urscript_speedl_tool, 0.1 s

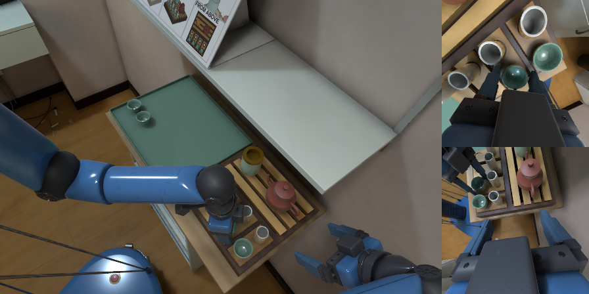R 240 614 174, -38 76 52, 81 0 59, 94. L 52 709 240, 17 99 -3, -16 0 -99, 56. Base. Camera 778, 4 83 56, 100 -5 0

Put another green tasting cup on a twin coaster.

speedl(in_tool([0.000, 0.000, 0.000, 0.00, 0.00, 0.00]), a=5) # right
rq_move(0) # right
speedl(in_tool([0.008, -0.002, -0.031, 0.00, 0.00, 0.00]), a=5) # left
rq_move(102) # left
set_base([0.000, 0.000, 0.00])
